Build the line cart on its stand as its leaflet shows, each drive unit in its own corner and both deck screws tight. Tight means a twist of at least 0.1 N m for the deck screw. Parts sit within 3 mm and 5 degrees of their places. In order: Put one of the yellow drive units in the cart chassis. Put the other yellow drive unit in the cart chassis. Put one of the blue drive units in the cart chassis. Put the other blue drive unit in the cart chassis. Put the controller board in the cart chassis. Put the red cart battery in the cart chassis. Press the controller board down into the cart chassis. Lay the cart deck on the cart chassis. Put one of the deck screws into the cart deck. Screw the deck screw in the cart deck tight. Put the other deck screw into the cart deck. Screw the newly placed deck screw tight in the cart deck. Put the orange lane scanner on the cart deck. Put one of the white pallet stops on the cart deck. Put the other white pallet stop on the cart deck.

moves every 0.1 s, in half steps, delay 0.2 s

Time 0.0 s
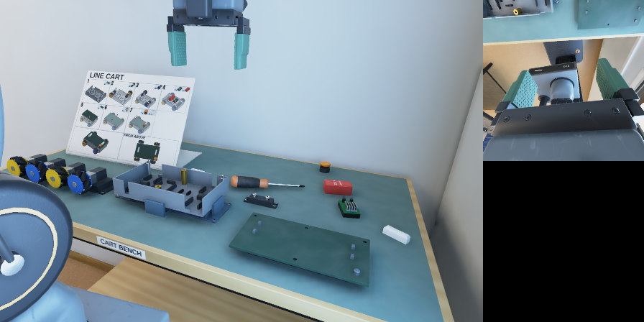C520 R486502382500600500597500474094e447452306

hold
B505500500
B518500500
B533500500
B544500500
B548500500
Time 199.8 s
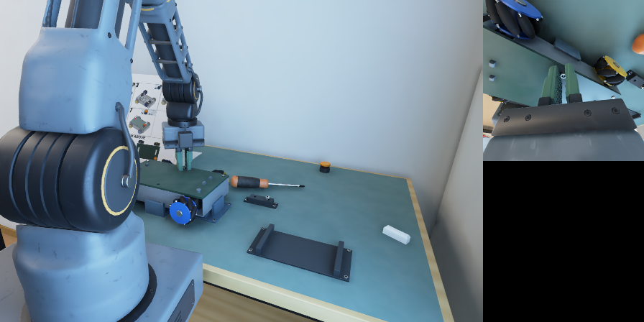C520 R465567431499600502595500532009e458461368

R500500500500566500500
R500500500500576502500
R500500500500578502500
R500500500500578502500
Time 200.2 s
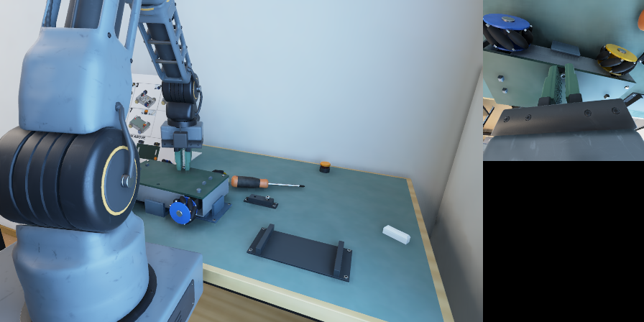C520 R465567431499600502599501490009e458461368

R500500500500578502500
R500500500500578502500
R500500498500578500500
R500500498500578500500
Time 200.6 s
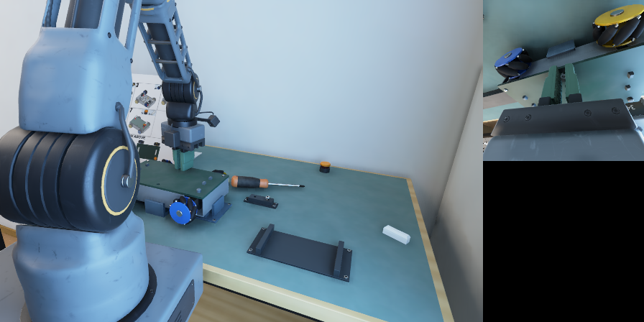C520 R465567431500600502576502435009e458461368

R500500500500578502500
R500500500500578502500
R502500500500570502500
R500500500500552500500
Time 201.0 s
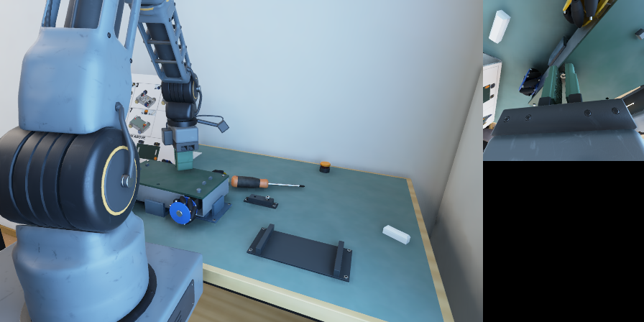C520 R465567431500600502527502404010e458461368

R500500500500534500500
R500500500500526500500
R500500500500526500500
R500500500500540502500
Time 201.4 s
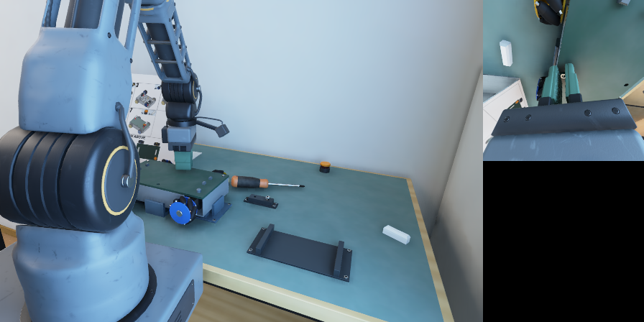C520 R465567431501600502495502400009e458461368

R500500500500562502500
R500500500500574500500
R500500500500578500500
R500500500500578500500
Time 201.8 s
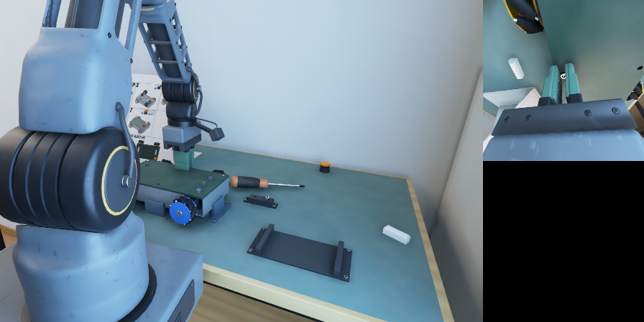C520 R465567431501600501454501411010e458461368

R500500500500578502500
R500500500502578502500
R500500500500568500500
R500500500500538500500
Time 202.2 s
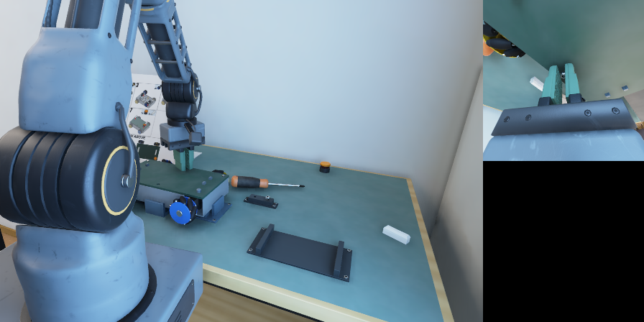C520 R465567431500600501412501452010e458461368

R500500500500512500500
hold
hold
R500500500500500500508
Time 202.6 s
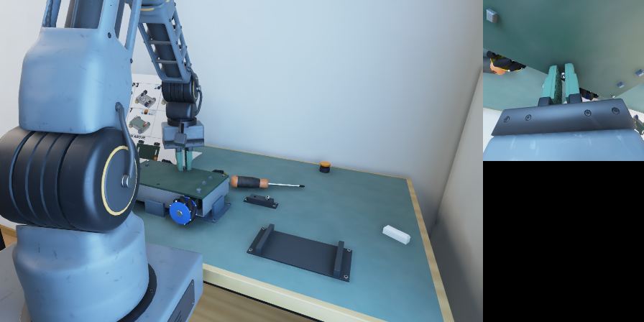C520 R465567431500600501405501468009e458461368

hold
hold
hold
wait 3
R500500500500488500500
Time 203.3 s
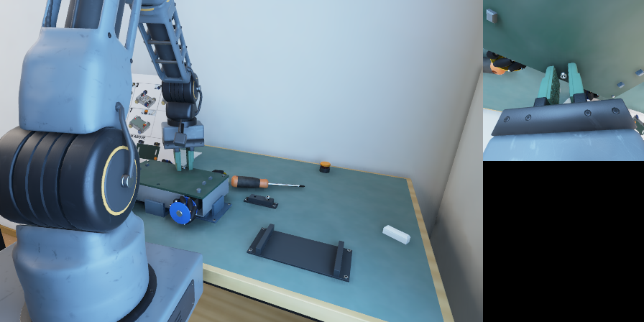C520 R465567431500600501405501468017e458461368

R500500500500454500500
R500500500500424498500
R500500500500412498500
R500500500500420500500
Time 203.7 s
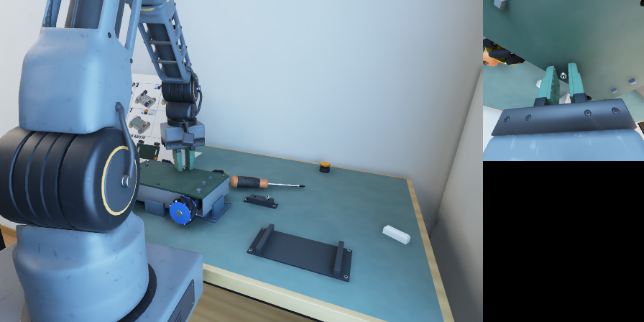C520 R465567431501600501420501440017e457461368

R500500502500456500500
hold
R500500500500498500500
hold
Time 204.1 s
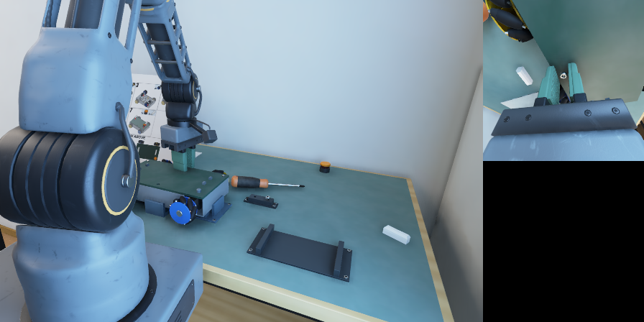C520 R465567432501600501447501415017e457461368

hold
R500498500500502500492
hold
R500500500500500500500
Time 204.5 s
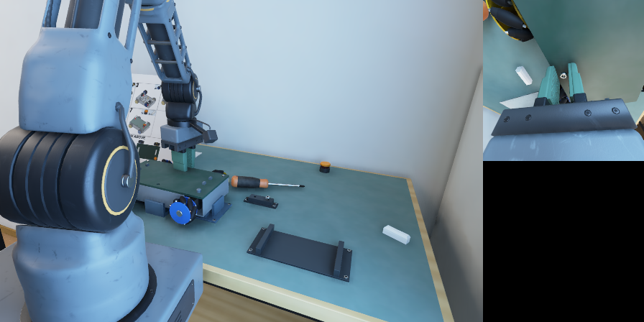C520 R465567431500600501447501415017e457461368

hold
R500500500500500500496
hold
R500500500500500500496
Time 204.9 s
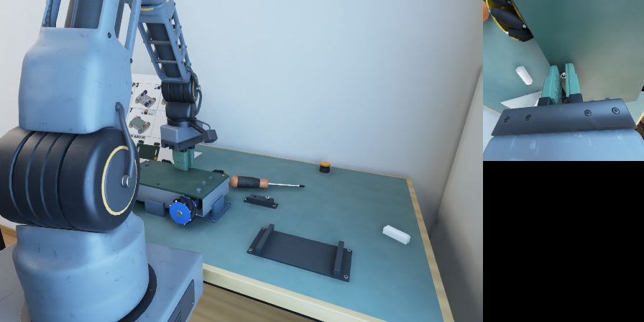C520 R465567431501600501447501415010e457461368

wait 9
R500500500500502500500
R500500500500510500500
R500500500500518500500
R502500500500520500500
R502500500500520500500
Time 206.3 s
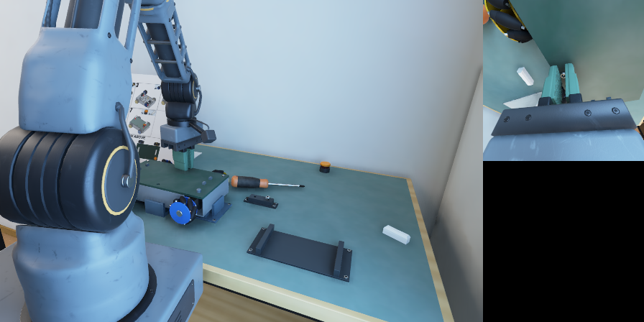C520 R465567431501600501442501419009e457461368

R500500500500516500500
R500500500500510500500
R500500500500508500500
R500500500500508500500
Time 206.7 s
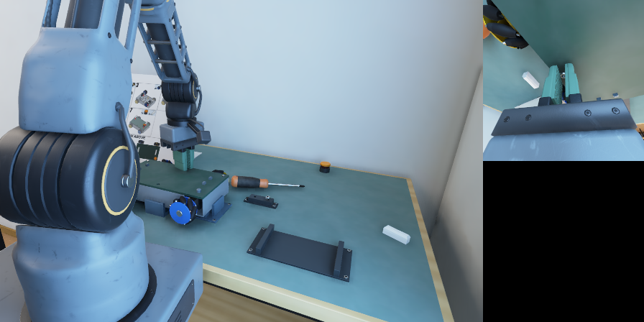C520 R465567431501600501433501426009e457461368

R500500500500508500500
R500500500500514500500
R500500500500518500500
R500500500500520500500
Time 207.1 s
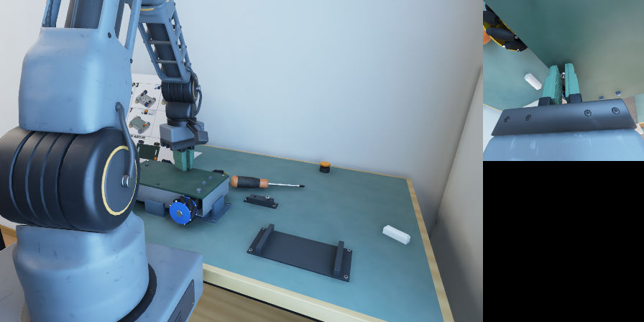C520 R465567431501600501427501432009e457461368

R500500500500520500500
R500500500500520500500
R500500500500520500500
R500500500500520502500
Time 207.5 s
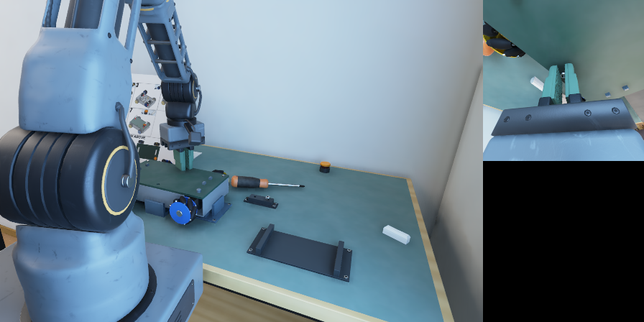C520 R465567431501600501417501444009e457461368

R500500500500520502500
R500500500500518500500
R500500500500514500500
R500500500500510500500
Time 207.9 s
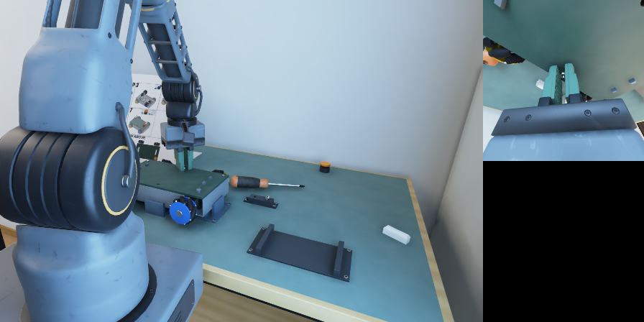C520 R465567431500600501410500456009e458461369

R500500500500508500500
R500500500500500500500
hold
hold
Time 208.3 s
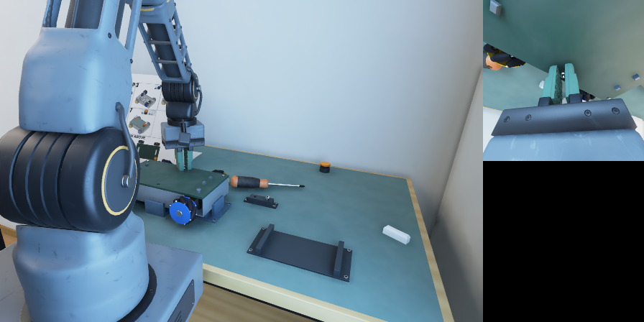C520 R465567431500600501408500460009e458461369

hold
hold
R500500500500500500515
R500500500500500500508
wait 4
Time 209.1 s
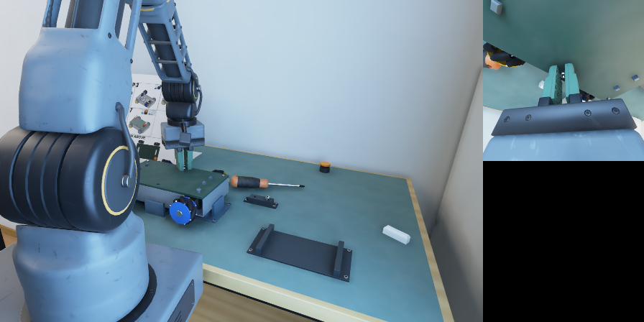C520 R465567431500600501409500459016e458461369

hold
R500500500500488500500
R500500500500448500500
R500500500500412498500
R502500500500412498500
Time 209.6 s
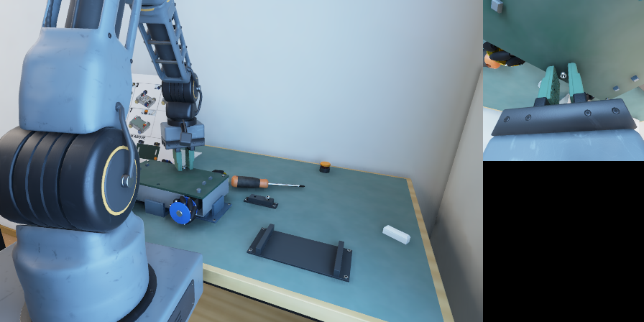C520 R465567431500600501413500451017e458461369

R500500500500450500500
R500500500500484500500
hold
hold
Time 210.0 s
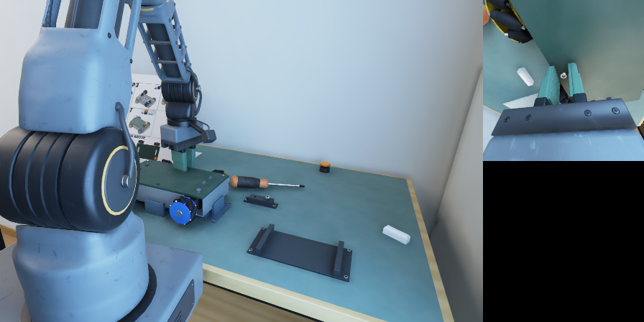C520 R465567431501600501447501415017e457461368

hold
R500500500500500500483
hold
hold
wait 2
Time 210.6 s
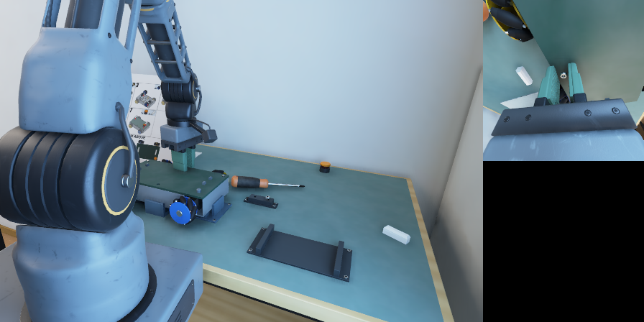C520 R465567431501600501447501415010e457461368

hold
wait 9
R502500500500504500500
R502500500500510500500
R500500500500518500500
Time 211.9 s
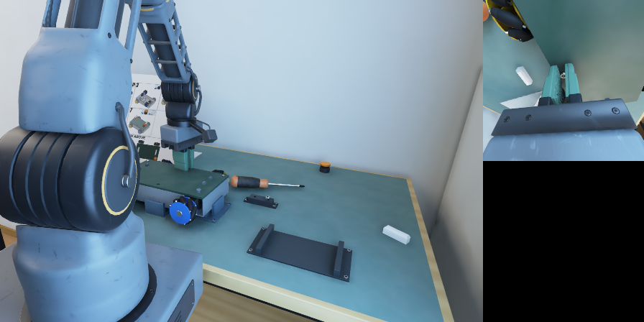C520 R465567431501600501447501415009e457461368

R500500500500520500500
R500500500500514500500
R500500500500508500500
R500500500500508500500
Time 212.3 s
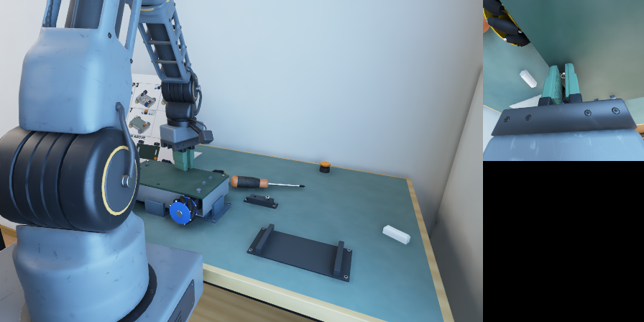C520 R465567431501600501437501422009e457461368

R500500500500508500500
R500500500500506500500
R500500500500508500500
R500500500500508500500
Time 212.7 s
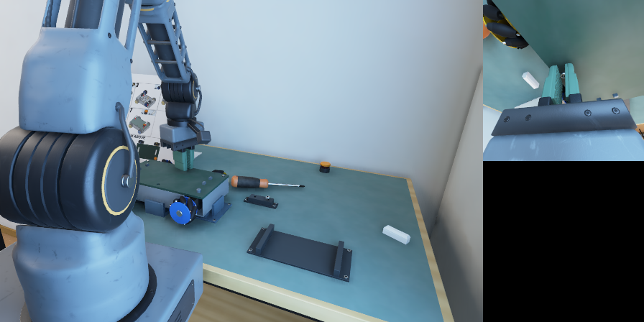C520 R465567431501600501433501425009e457461368

R500500500500506500500
R500500500500498500500
hold
hold
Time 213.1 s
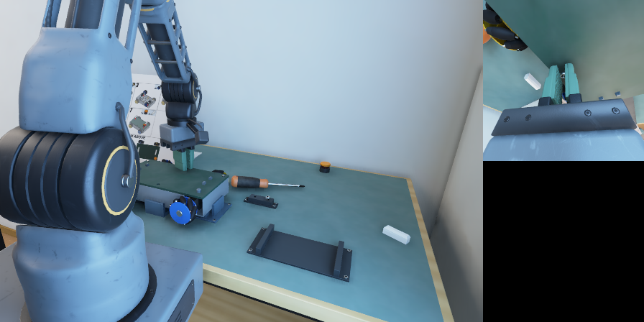C520 R465567431501600501431501428009e457461369

hold
hold
R500500500500500500515
R500500500500500500508
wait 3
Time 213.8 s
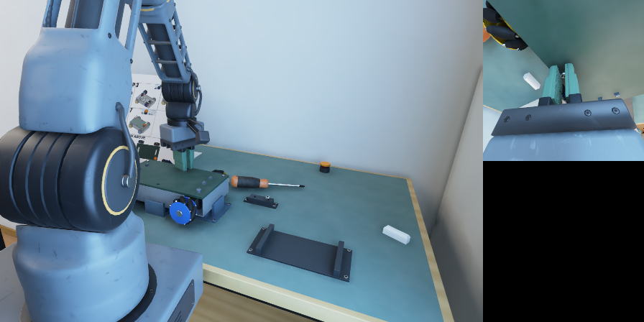C520 R465567431501600500432501427010e458461369

hold
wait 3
R500500500500500500483
hold
hold
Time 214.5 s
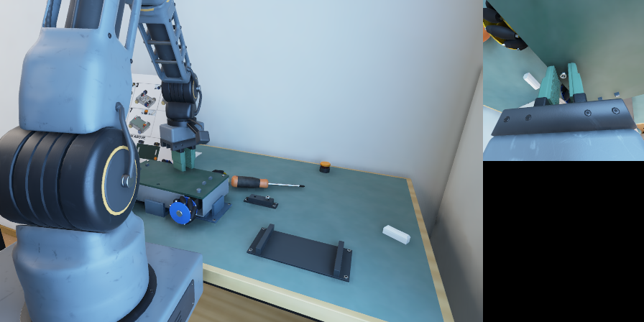C520 R465567431501600500432501427017e457461369

hold
hold
hold
hold
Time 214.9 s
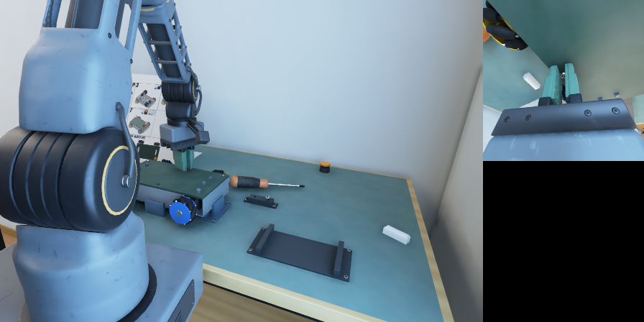C520 R465567431501600500432501427009e457461369

hold
R500500500500502500500
R500500500500506500500
R500500500500508500500
R500500500500506500500
R500500500500504500500
R500500500500504500500
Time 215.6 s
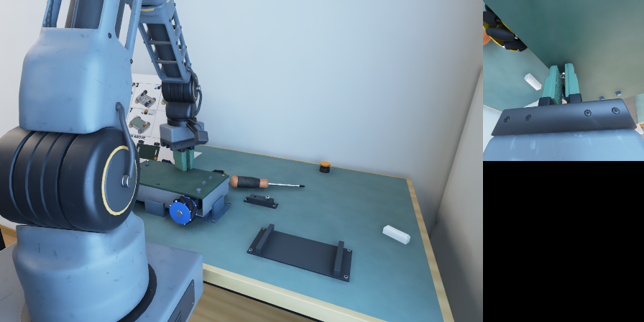C520 R465567431501600500429501430009e458461369

hold
R500500500500502500500
R500500500500504500500
hold
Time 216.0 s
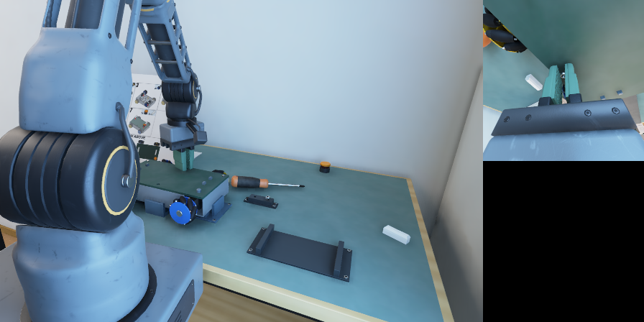C520 R465567431501600500427501431009e458461369

R500500500500504500500
R500500500500506500500
R500500500500508500500
R500500500500508500500
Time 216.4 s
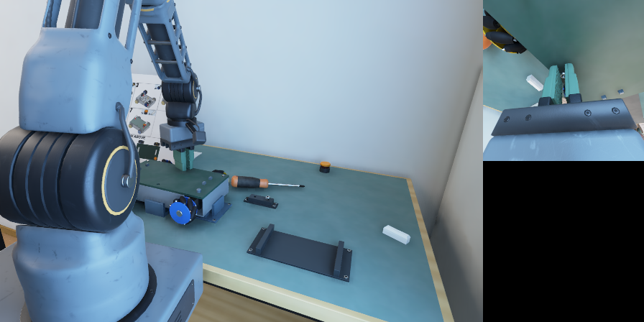C520 R465567431501600500425501434009e457461369

R500500500500506500500
R500500500500506500500
R500500500500506500500
R500500500500506500500
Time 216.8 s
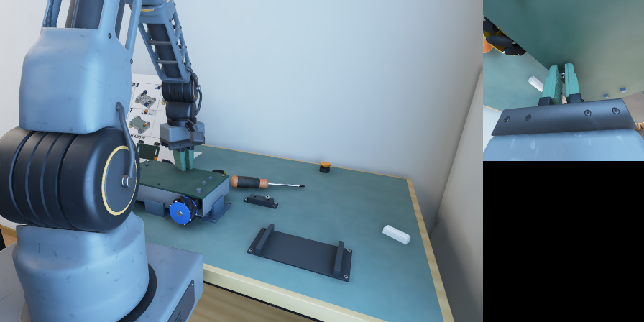C520 R465567431501600500422501438009e457461369

R500500500500508500500
R500500500500508500500
R500500500500506500500
R500500500500506500500
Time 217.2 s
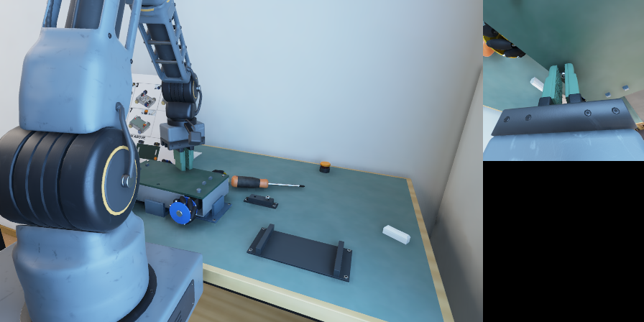C520 R465567431501600500419501442009e458461369

R500500500500506500500
R500500500500506500500
hold
R500500500500502500500
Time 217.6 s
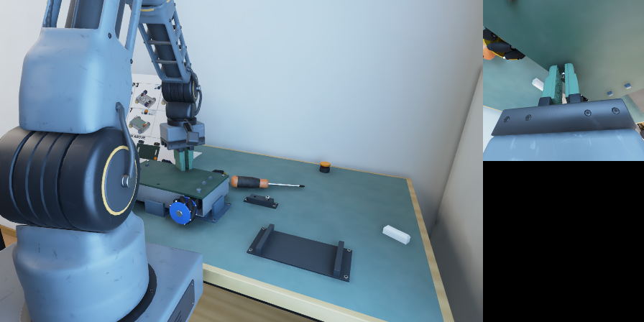C520 R465567431501600500416501445009e458461369

hold
hold
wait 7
R500500500500512500500
R500500500500522500500
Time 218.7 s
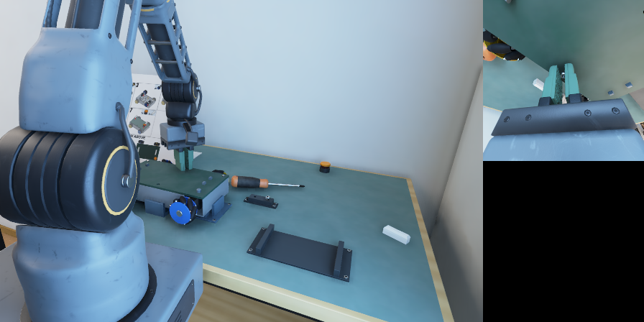C520 R465567431501600500416501446009e458461369

R500500500500526500500
R500500500500526500500
R500500500500490500500
hold
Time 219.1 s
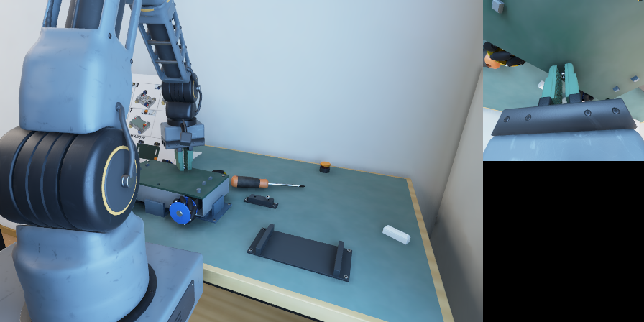C520 R465567431501600500408501462009e457461369

hold
hold
hold
R500500500500512500500
R500500500500524500500
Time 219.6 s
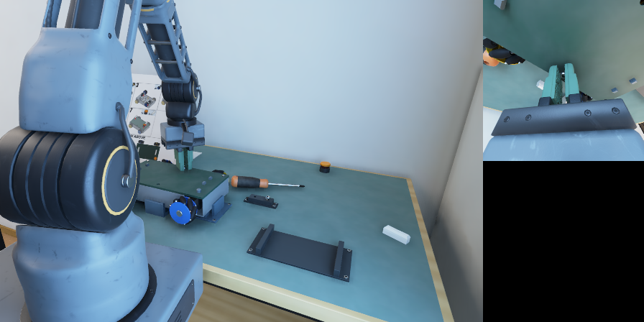C520 R465567431501600500411501454009e457461369

R500500500500528500500
R500500500500528500500
R500500500500522500500
R500500500500514500500
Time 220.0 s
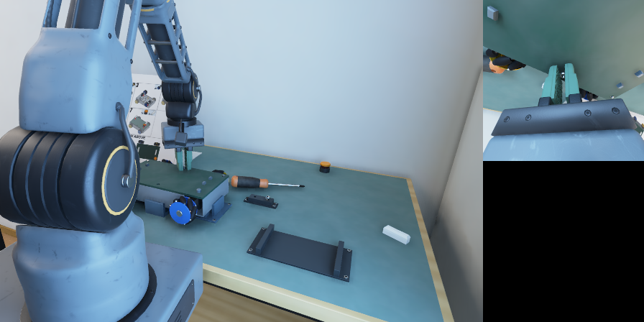C520 R465567431501600500404501471009e457461369

R500500500500508500500
R500500498500506500500
R500500498500506500500
hold
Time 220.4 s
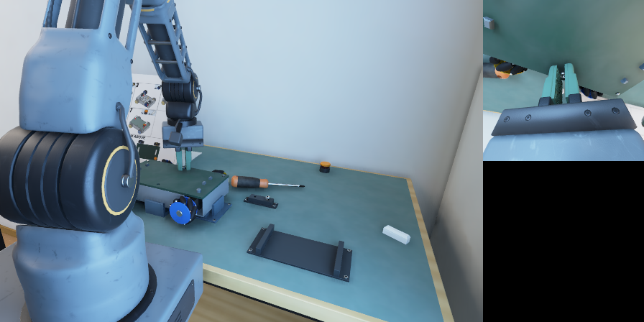C520 R465567431500600500402500478009e458461369

hold
R500500500500502500500
hold
hold
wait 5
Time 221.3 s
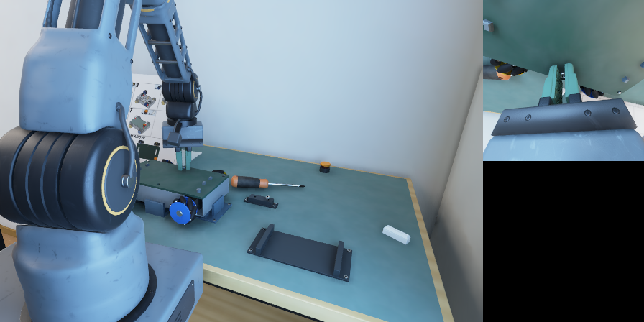C520 R465567431500600500402500480009e458461369

hold
R500500500500500500515
hold
hold
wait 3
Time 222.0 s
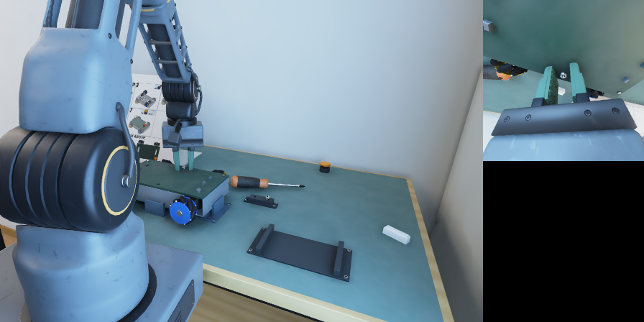C520 R465567431500600500402500480024e458461369

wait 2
R500488500500488500500
R502478498500476500500
R512472498500464500500
R523472495500452500500
R531482492500448500500
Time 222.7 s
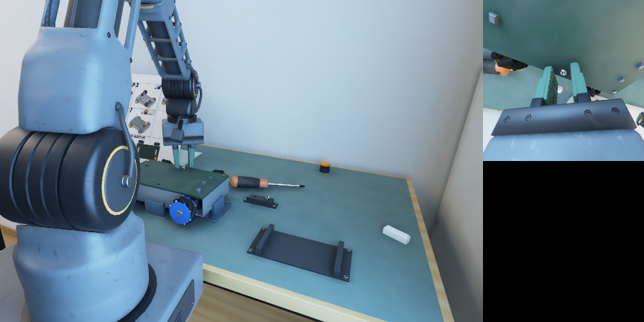C520 R465565431500600500404500471024e457460367

R537494491500446500500
R544500490500446500500
R546500488500446500500
R546500486500446498500
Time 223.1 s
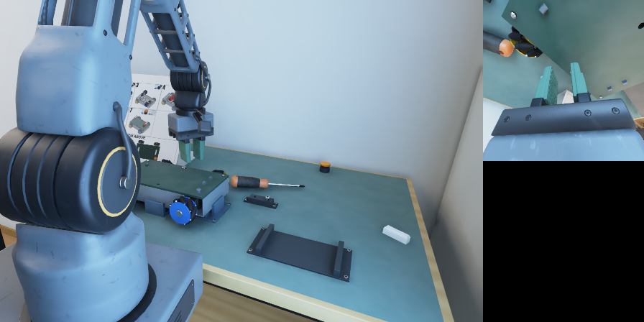C520 R472561430500600500422500437024e459459364

R548500488500446498500
R548500490500446500500
R548500488500446500500
R548500486500446500500
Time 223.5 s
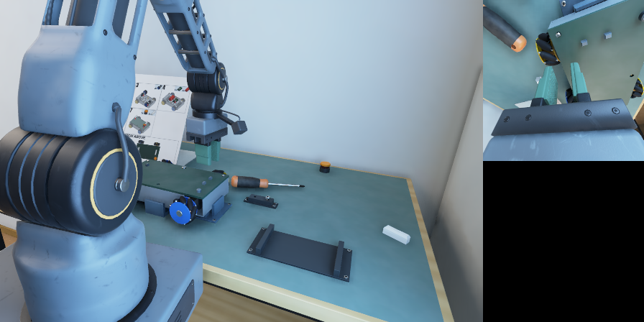C520 R483561427501600501459501409024e464459363

R548500486500446500500
R548500488498446498500
R548500488498446498500
R548500488500446500500
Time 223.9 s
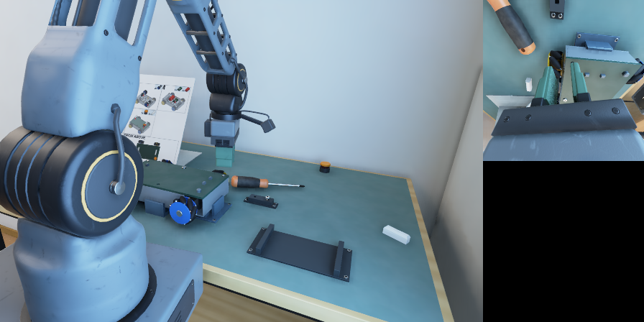C520 R494561424500600501500501400024e467459362

R548500488500446500500
R548500488500446500500
R546500488500446500500
R542500489500446500500
